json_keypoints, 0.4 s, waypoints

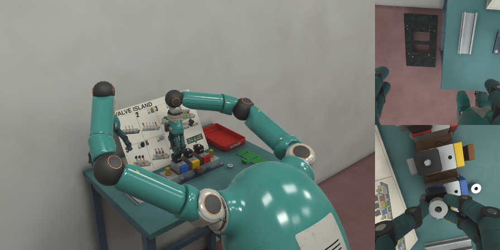R 532 21 127, -1 1 -100, -98 18 1, 16, tips 0 -18 145, 12 16 146, -12 15 146. L 470 346 261, 0 0 -100, 0 -100 0, 126, tips 0 75 145, 12 -74 147, -12 -74 147. Base. Camera -750 920 1007, 72 -54 -44, -61 -79 -3
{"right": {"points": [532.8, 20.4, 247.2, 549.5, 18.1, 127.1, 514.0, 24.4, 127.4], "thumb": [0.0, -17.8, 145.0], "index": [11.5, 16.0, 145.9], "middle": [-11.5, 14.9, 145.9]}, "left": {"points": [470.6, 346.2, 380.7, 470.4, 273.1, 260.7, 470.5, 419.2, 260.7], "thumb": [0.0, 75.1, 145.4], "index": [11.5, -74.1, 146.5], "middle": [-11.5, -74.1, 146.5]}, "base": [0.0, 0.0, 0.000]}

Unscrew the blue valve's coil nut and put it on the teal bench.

{"right": {"points": [532.9, 21.2, 248.1, 540.0, 28.2, 128.1, 523.8, 14.7, 128.2], "thumb": [0.0, -3.4, 139.3], "index": [11.5, 5.8, 142.3], "middle": [-11.5, 5.4, 142.5]}, "left": {"points": [470.2, 346.3, 380.7, 470.0, 273.2, 260.7, 470.1, 419.3, 260.8]}}
